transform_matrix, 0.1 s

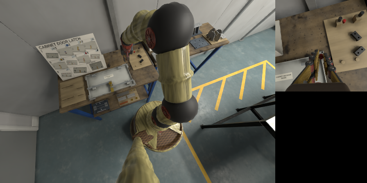R 624 -11 99, 33 0 -94, -25 -96 -8, 12. Base. Camera 28 166 755, 35 -18 -92, -44 -90 0
matrix: 0.910 -0.248 0.332 0.624 -0.262 -0.965 -0.003 -0.011 0.321 -0.085 -0.943 0.099; gripper: 0.012
base: 0.000 0.000 0.000

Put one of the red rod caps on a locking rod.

matrix: 0.868 -0.283 0.407 0.593 -0.324 -0.946 0.033 0.049 0.376 -0.160 -0.913 0.101; gripper: 0.006
